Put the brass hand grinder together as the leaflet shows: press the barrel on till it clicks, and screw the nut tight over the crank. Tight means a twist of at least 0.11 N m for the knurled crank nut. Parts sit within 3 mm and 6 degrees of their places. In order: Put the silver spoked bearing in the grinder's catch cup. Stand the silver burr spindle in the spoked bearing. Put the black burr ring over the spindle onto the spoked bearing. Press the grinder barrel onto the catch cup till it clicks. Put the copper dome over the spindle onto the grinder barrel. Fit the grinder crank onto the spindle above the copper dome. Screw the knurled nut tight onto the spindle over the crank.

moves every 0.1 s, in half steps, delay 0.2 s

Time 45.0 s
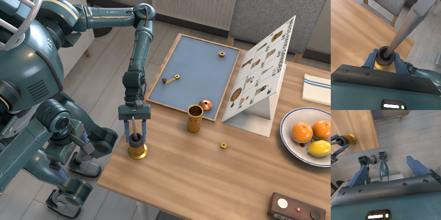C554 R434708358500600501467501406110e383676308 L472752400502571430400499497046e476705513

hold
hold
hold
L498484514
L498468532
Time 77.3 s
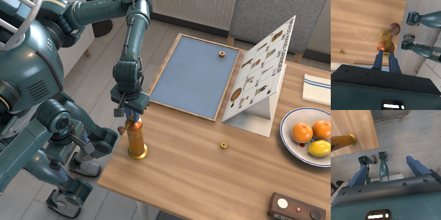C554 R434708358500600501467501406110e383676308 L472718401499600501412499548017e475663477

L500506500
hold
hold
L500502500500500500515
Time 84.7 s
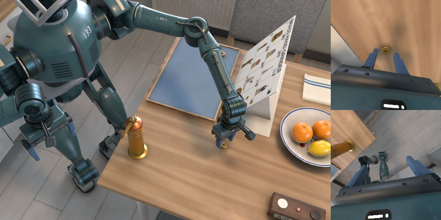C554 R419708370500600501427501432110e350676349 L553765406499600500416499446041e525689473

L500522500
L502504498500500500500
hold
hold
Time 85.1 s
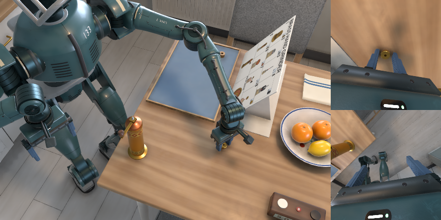C554 R419708370500600501427501432110e350676349 L553771405499600500416499446036e524693471

L500500500500500500478
hold
hold
hold
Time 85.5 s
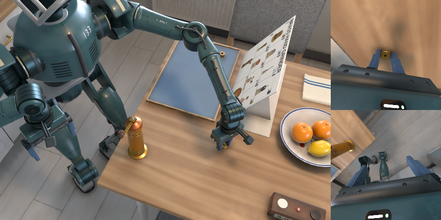C554 R419708370500600501427501432110e350676349 L553771406499600500416499446026e524693471

hold
hold
L500478500
Re502500500 L500456500e503470506
L502440500e503462508
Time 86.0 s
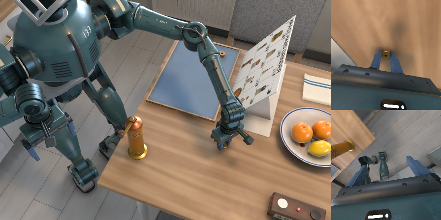C554 R419708370500600501427501432110e350676349 L553771406499600500416499446025e524693471

L500442500e501466508
L500458500
L498476500
hold
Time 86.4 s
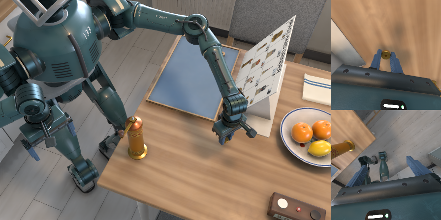C554 R419708370500600501427501432110e350677349 L553759406499600500416499446025e525686473

hold
hold
R508504503507510507500 L484488498500492500500
R515508506517520514500 L462474498500482500500
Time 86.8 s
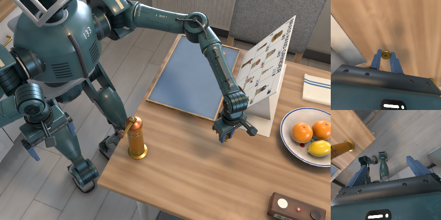C554 R419708370500600501427501432110e350677349 L553757406499600500416499446025e525685473

R527510509528532521500 L438458497500472500500
R537512512539542525489 L418450497500462502500
R547514513548548524500e549508491 L402440495500454502500
R549514514550550522478 L396436494500450502500
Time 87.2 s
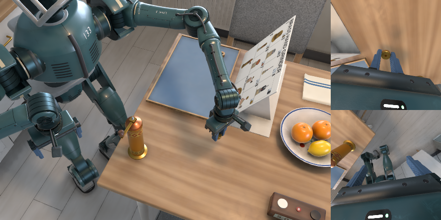C554 R422709371492599513418501443110e356677348 L546753405499600500423499436025e525681476

R547510513548548518500 L392432494500448500500
R545508513545544511482 L392434496502444502500e483446494
R537506510540536506500 L392434496502444502500e477442489
R533504510536532502482 L394434496500444502500
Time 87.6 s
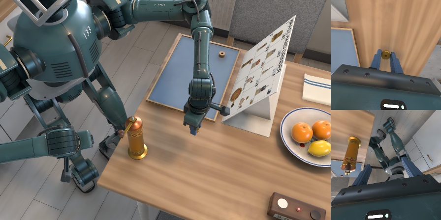C554 R433712374489583554402500479082e365680346 L522738404499600499454499411025e524671478

R533504508534532500500 L396434496500448500500
R538504506536534498484 L400438497500452500500
R545504507543540495500 L406442495502456502500
R558504507547544491496 L410442496500460502500e462450478
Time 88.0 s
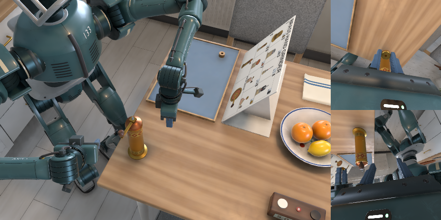C554 R439713376501568573400501501059e365686346 L502726403499600498487498401025e519659476

R564506505548546487500 L414444494500466500500e458450479
R562508503544544485500 L418450495500470500500e458456479
R548506501534534486500 L436462497502476502500
R534502500521522488500 L456472497500484502500
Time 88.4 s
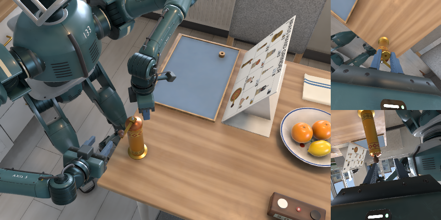C554 R452714377533536587406500535046e362695346 L481712402500600498519498402025e511649471

R520502500513514493500 L476482497500490500500
R510500499 L488492499
R504500500502502498500 L494498499500498500500
hold
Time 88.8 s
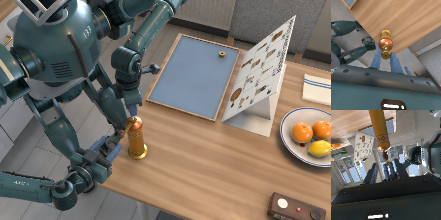C554 R459715377548521585413500549046e359701347 L472707402500600499530499405025e506644468

hold
hold
hold
R507504513500500500503 L500512500
R513508528500502500493 L500528500
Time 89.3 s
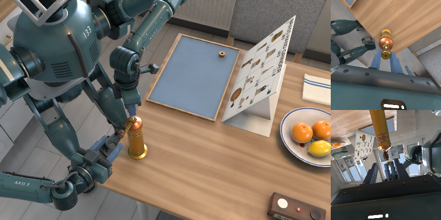C554 R459715377548520585413500549046e359701347 L472707402500600499530499405025e505644468

R518512538 L500534500
R520510538500500500485 L500530500
R518508536e516496498 L500524498
R517508530500500500493e514494498 L500518500
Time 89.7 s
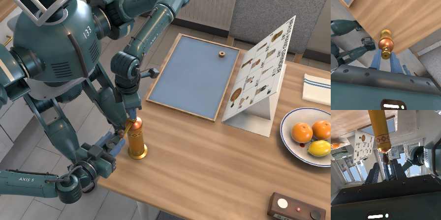C554 R462717383549520585413500550035e360702347 L472712402500600499530499405025e506645467

R512504519e510500499 L500514500
R507502511e504506500 L500512500
hold
hold
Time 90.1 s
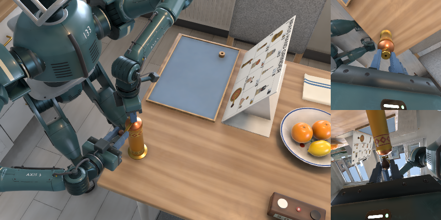C554 R465718389549520585413500550025e363702347 L472716401500600499530499405025e507647466

R500500500
hold
L500500500500508500500
L500502500500550500500
L500502500500594500500e515522496
L500500500500618500500
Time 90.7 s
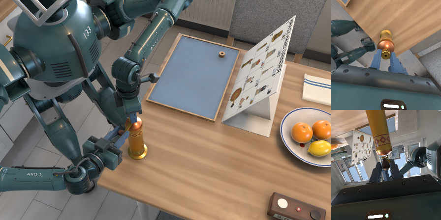C554 R465718389549520585413500550025e364703347 L472716401500600499528499404025e507647466

L500500498500622500500
L500500498500622500500e515530494
L500500498500622500500
R500500500 L498500500498622502500e513526495
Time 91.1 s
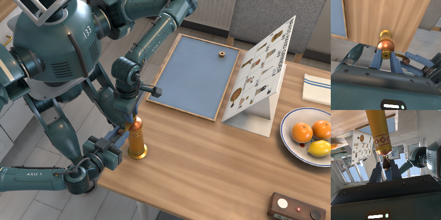C554 R465718389549520585413500550025e363703347 L472716401499600499464499407025e511653465

L500500500498622502500
L500502500498622500500
L498502500500622500500e509526495
L498500500500622500500
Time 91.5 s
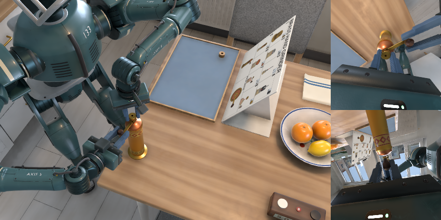C554 R465718389549520585413500550025e364703347 L472716401499600500402499480025e513659464

L500500500500622500500
L500500500500622500500e505520494
L500500500500622500500
L500502500500622500500
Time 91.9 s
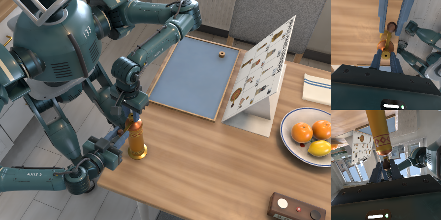C554 R465718389549520585413500550025e364703347 L471716401499600501423499564025e515665462

L500502500498622500500e504520496
L500502500498622500500
L500502500498622500500
L500502500498622500500e502516496
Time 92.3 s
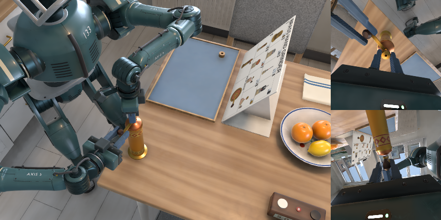C554 R465718389549520585413500550025e364703347 L471716401500600502501498600025e516669461

L500502500498622500500
L500502500498622500500
L500502500500622500500e502518496
L500502500500624500500
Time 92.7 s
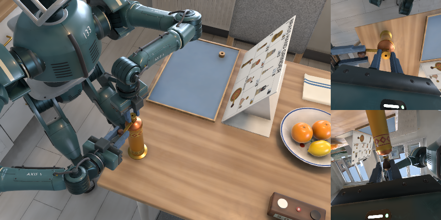C554 R465718389549520585413500550025e364703347 L471716402501600500578499563025e516673460

L500502500500616500500
L500502500500574500500
hold
L500502500500504502500
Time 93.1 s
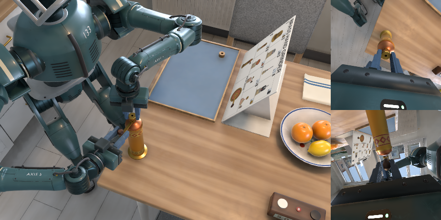C554 R465718389549520585413500550025e363703347 L471716402501600499598499480025e517677459

hold
hold
L500502500500500500514
L500502500500500500507
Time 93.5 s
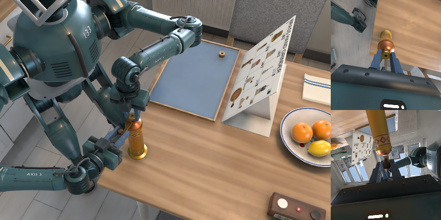C554 R465718389549520585413500550025e364703347 L471716402501600499595499468025e517678459

hold
hold
L500498500500490500500e500492502
L500500500500450500500e500486504
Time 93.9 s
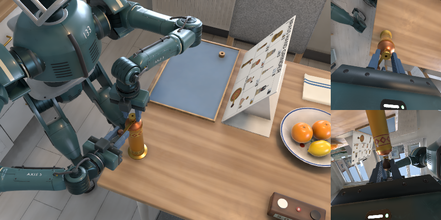C554 R465718389549520585413500550025e364703347 L471717402501600499595499468032e517678459

L500500500500408500500
L500500500500386502500
L500498500500382500500e499480506
L500500500500382500500
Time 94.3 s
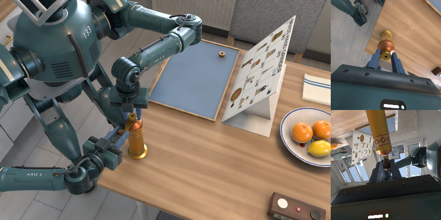C554 R465718389549520585413500550025e364703347 L471717402501600499600499502032e517676460

L498500500500380500500
L500500500500380500500e498482504
L500498498500382500500
L500498500502380500500
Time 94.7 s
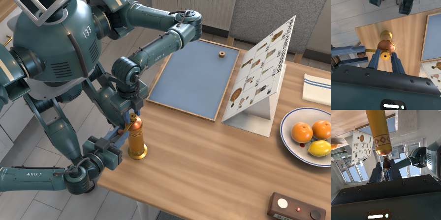C554 R465718389549520585413500550025e364703347 L471717401501600500563499577032e517673461

L500500500500380502500e495478506
L500500500500382500500
L500500500500382500500
L500500500500380500500e494478503
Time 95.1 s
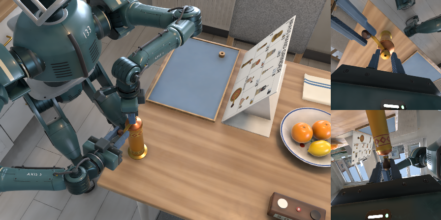C554 R465718389549520585413500550025e364703347 L471717401500600501482499598032e516668462

L500500500500382500500
L500498500500380500500e493476505
L500500500500382502500
L500500500500382500500e491472507
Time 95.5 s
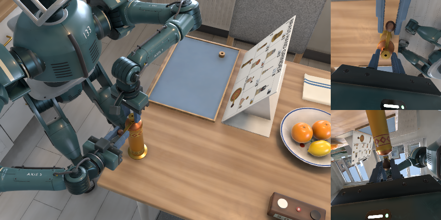C554 R465718389549520585413500550025e364703347 L472716401500600501413499550032e515664463

L500500500500380500500
L498500500500380500500e487470505
L500500500500382502500
L500500500500382502500e485470506
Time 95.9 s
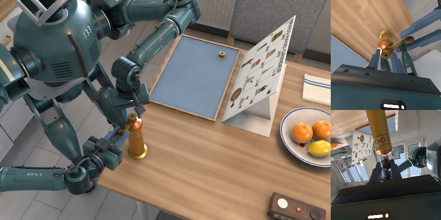C554 R465718389549520585413500550025e364703347 L472716401499600500406499466032e513658464

L500500500500382500500
L500498500500380500500
L500498500500380500500e481468506
L500500500500380500500
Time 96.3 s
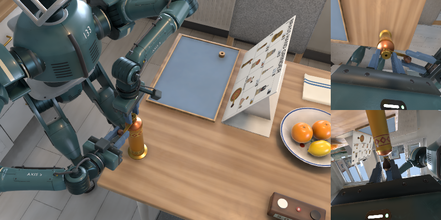C554 R465718389549520585413500550025e364703347 L472717401499600499464499407032e510652465

L500500500500390500488
L500500500500428502500e487480505
hold
L500500500500496500500
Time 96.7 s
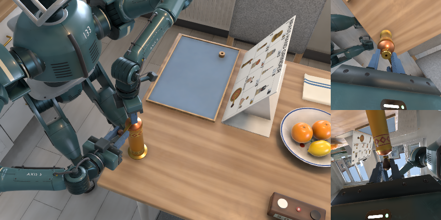C554 R465718389549520585413500550025e364703347 L471716401500600499547499411032e506646466

L500500500500510500500
L500500500500550500494
L500500500500594500500
L500500500500618500500e521530494
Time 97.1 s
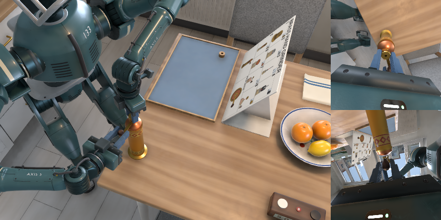C554 R465718389549520585413500550025e364703347 L471716401500600499555499417025e505645466

L500500500500622500500
L500500500500622500500
L500500500500622500500e515528496
L500500500498622500500
